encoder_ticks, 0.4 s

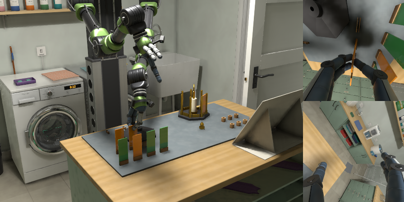R joints 2 51 74 15 -107 23, 845 -226 1294, 80 -4 -59, 53 -42 74, 126, tips 0 -75 146, 12 74 147, -12 74 147. L joints -38 44 38 -15 -47 -130, 623 -218 974, -10 -26 -96, 100 -2 -9, 0, tips 0 7 145, 12 -8 147, -12 -9 146. Torso joints 787. Base. Camera 1845 -883 1573, -80 50 -32, 54 84 -2
2074,2623,2886,2219,826,2310,126,0,-75,146,12,74,147,-12,74,147,1619,2545,2480,1881,1518,564,0,0,7,145,12,-8,147,-12,-9,146,787,0,0,2048

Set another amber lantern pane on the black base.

2073,2623,2887,2218,826,2310,126,0,-75,146,12,74,147,-12,74,147,1619,2536,2519,1888,1489,554,1,0,-13,134,12,9,139,-12,6,139,787,0,0,2048
